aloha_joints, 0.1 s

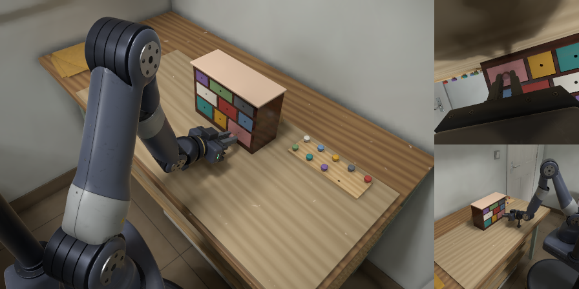R joints -35 41 120 -151 53 -10, 512 211 63, 92 17 -34, -18 98 0, 17. Torso joints 398. Base. Camera 116 -354 747, 37 59 -72, 85 -52 1
[-0.609, 0.717, 2.086, -2.631, 0.918, -0.173, 0.16, 0.398, 0.000, 0.000, 0.000]

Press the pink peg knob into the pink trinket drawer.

[-0.605, 0.717, 2.080, -2.634, 0.913, -0.174, 0.00, 0.398, 0.000, 0.000, 0.000]
